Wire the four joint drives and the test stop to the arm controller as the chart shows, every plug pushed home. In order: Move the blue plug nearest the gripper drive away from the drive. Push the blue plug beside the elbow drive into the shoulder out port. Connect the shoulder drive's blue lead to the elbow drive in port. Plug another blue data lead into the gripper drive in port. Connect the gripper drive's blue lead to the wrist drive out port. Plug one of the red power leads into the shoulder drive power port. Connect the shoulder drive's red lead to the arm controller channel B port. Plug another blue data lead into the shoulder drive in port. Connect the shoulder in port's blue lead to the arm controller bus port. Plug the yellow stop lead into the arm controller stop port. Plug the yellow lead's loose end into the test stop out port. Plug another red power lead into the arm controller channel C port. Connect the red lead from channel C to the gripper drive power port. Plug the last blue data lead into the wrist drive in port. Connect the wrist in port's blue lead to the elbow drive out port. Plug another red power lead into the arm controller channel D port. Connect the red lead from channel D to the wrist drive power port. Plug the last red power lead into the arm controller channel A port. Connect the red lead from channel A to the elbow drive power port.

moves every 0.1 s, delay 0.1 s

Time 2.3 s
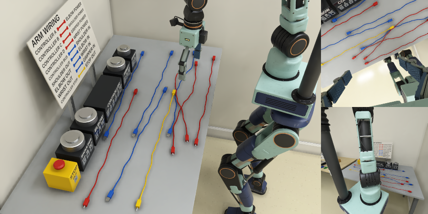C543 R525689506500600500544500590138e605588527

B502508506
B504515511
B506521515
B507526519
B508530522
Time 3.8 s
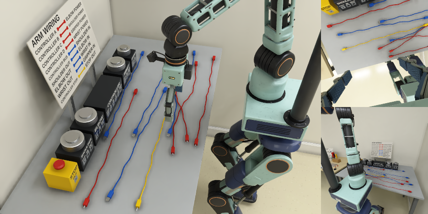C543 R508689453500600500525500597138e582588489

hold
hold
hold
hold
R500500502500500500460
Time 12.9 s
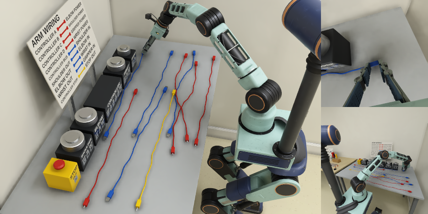C543 R480750637451587510520500598027e549665553

R529514484499496499500
R513519492499497499510
R503516498
hold
hold
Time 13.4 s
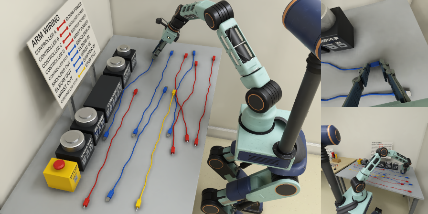C543 R492755630450587507515500599037e555658550

R499502500
hold
hold
R501497500e497501498
R502491500
R503482499
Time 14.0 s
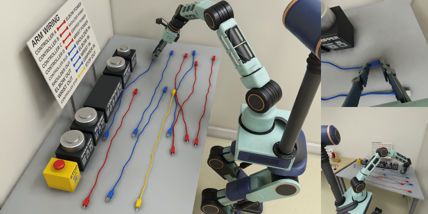C543 R493754630451587507514500599037e554658549

R504476497
R501471488
R495468476
R491475462
R488486452
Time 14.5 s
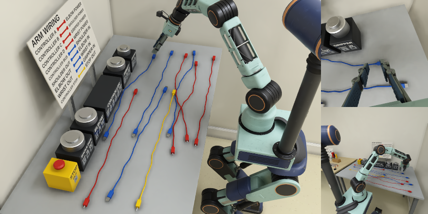C543 R492740623451587507515500599037e558648539

R487494447
R487498447500501499500
R487500446
R487500446
R488501447499501500500
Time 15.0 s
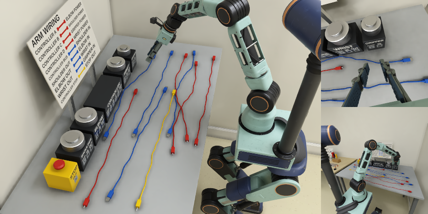C543 R484737594451587508516499599037e564638521

R487501447e509490473
R487501447
R487502447
R488502447
R488501447500501500500
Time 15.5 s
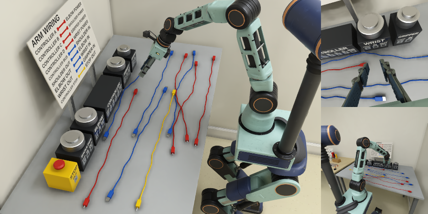C543 R477738565451587508517500599037e569633508

R488501448
R487501447
R487501446499500499500
R487501447499501499500
R487501446
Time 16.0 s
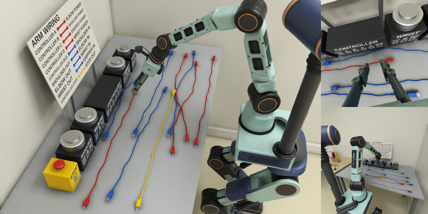C543 R470739539451587509518500598037e572632501

R487502447
R486503449e494503477
R483504450500501500500
R480506449
R477508452500501501500
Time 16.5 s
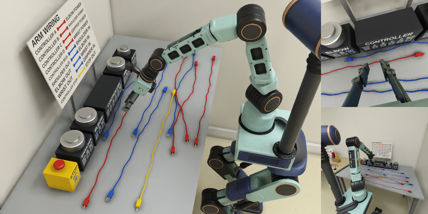C543 R461740511452587510520500598037e569633489

R475510459
R475511466
R478511476499500500500
R484509484
R491504493
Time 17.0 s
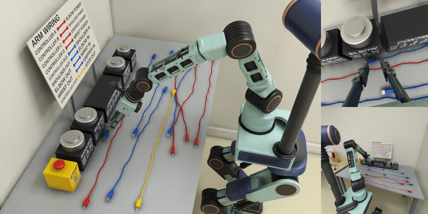C543 R447746490452587510521500598037e557642475

R497501498500500501500
hold
hold
R498508498500502500500
R497516496500503500500
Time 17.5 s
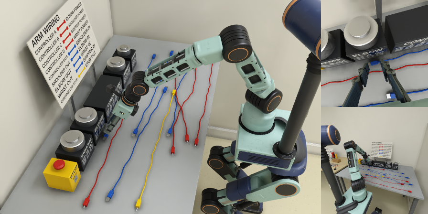C543 R446746489451587510521500598037e556642475

R495519497
R495516501
R496511502
R498507500
R499503500
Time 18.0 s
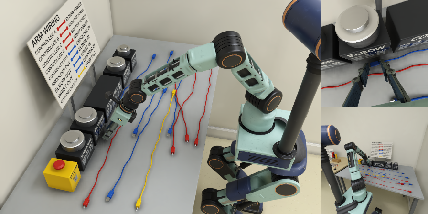C543 R443755488452587512524500597037e551646472

hold
hold
R500501501500500500490
R500501501500500500490
R500501501500500500490
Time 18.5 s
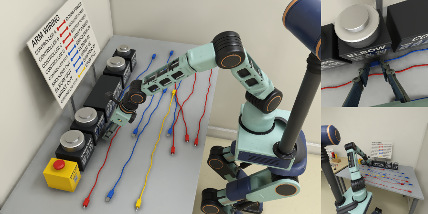C543 R443755488451587511524501597031e551646472

R500501500500500500490
R500501500501500500490
R500501500501500500490
hold
hold
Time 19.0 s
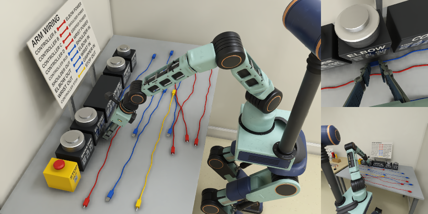C543 R443755488451586512524500597027e551646472

R508487500500502500500
R519476500500504500500
R534482500500505500500
R543501502500506499500
R531515502500506499500
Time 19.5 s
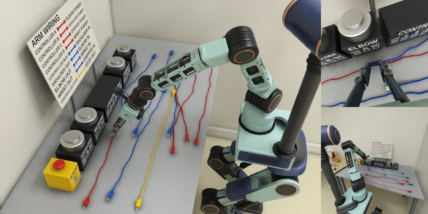C543 R454749488452586514529501596027e560641471

R515520501500505499510
R503515500
hold
hold
hold
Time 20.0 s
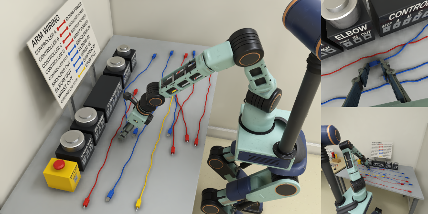C543 R460755488453587517534500594037e563641468

hold
R501495500
R503489499
R505482499
R505480500
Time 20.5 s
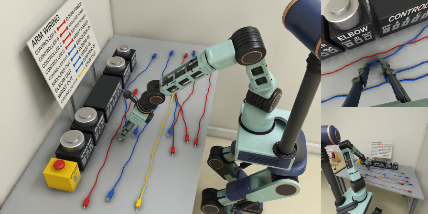C543 R461752488453587517534500594037e564640468

R503487500500494500500
R500495501500487500488
R499499503500483500500
R499499502500481500500
R499499502500480500500
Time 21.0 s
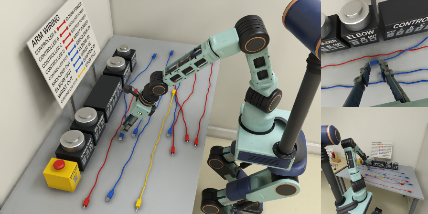C543 R462747488451587506511500599025e568635481

R499499502500480500500
R499499502499480500500
R499499502499480500500
R498498503500480500500
R499499502500480500500
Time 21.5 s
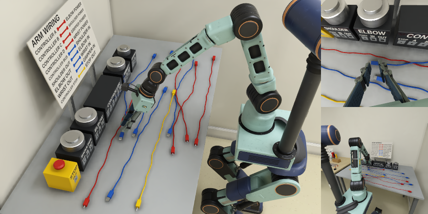C543 R461746490452587488475500597025e566634496

R499500502500480500500
R498500502500480500500e491504513
R498500502499480500500
R498500503499480500500
R498500503500480500500
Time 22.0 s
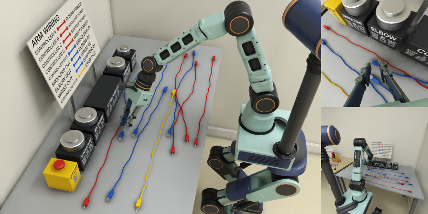C543 R460746491460587470441500581025e561636504

R498499502500480500500
R498500502500481500500
R497500502500481500500
R498500501500481500500
R498500502500481500500
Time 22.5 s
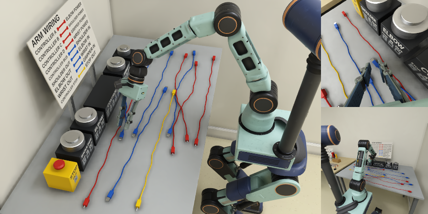C543 R459746492473587458416500554025e553641510

R498499501499482500500
R498500501499485500500
R499500501500492500500
hold
R500500500500500501500
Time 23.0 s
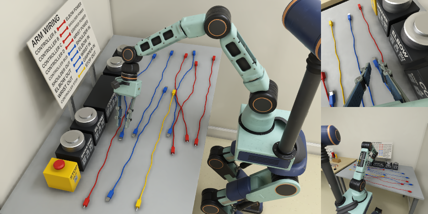C543 R459746493483587453406500535025e548645514

hold
hold
R497502497500492500500
R495505494500485500500
R495512495500487499500
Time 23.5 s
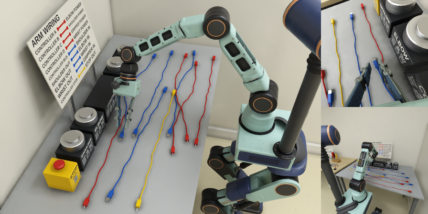C543 R458746492486587452404499527025e547646514

R497516496499491500500
R498517498499495500500
R499515500
R500511500
R501507500
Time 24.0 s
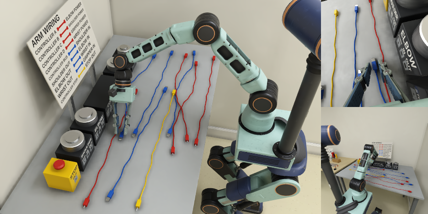C543 R456754491493586450401500516025e539653516

hold
hold
hold
R500500500500500500475
hold
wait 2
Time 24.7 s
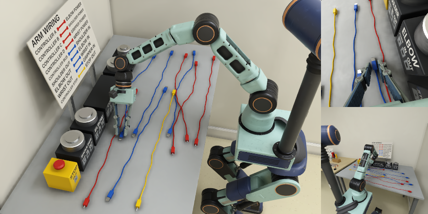C543 R457756491492586450401500516018e539653517

hold
hold
hold
hold
R500496500500507500500
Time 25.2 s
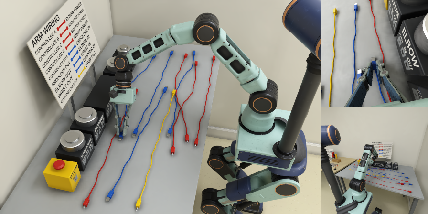C543 R457756491492586450401500516013e539653517

R501492500500513500500e514486491
R502486499501517500500
R501484497501518500500
R500481496500519500500
R499481494500519500500
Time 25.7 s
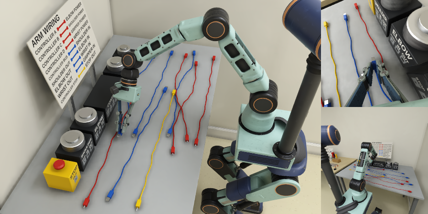C543 R457748490477586455411500545013e549644511

R499481492500519500500
R498482489500518500500
R496485486500518500500
R494488484501518499500
R494492481501519500500
